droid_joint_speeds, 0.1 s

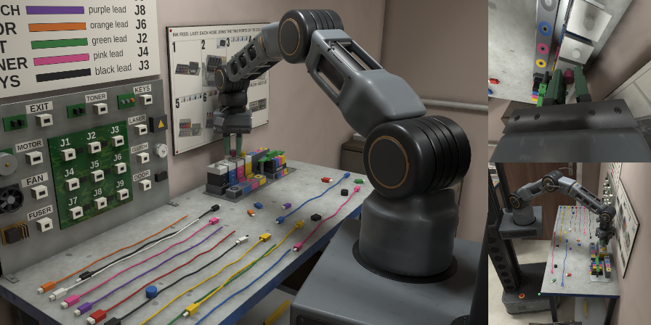R joints 35 53 63 0 64 35, 540 -340 952, 0 0 -100, 94 34 0, 18. Torso joints 530. Base. Camera 4 690 1301, 42 -85 -32, -90 -44 0

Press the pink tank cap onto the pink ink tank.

[0.00, 0.06, -0.01, 0.00, -0.05, 0.00, 1.00, 0.000, 0.000, 0.000, 0.00]
